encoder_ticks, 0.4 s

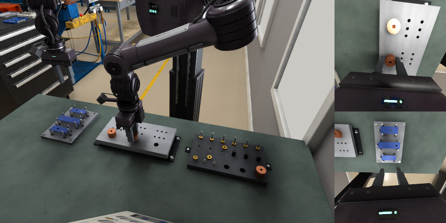R joints 119 62 -128 120 -73 5 124, 403 -284 183, 0 0 -100, 34 -94 0, 34. L joints 86 17 -111 94 -68 -6 89, 431 38 64, 0 0 -100, -97 -23 0, 29. Torso joints 836. Base. Camera 824 395 571, -69 -38 -61, -49 87 0
3397,2757,593,3413,1217,2105,3462,34,3021,2246,788,3113,1275,1983,3065,29,836,0,0,2048

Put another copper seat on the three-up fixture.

3397,2757,593,3413,1217,2105,3461,34,3009,2241,782,3102,1284,1975,3059,0,836,0,0,2048
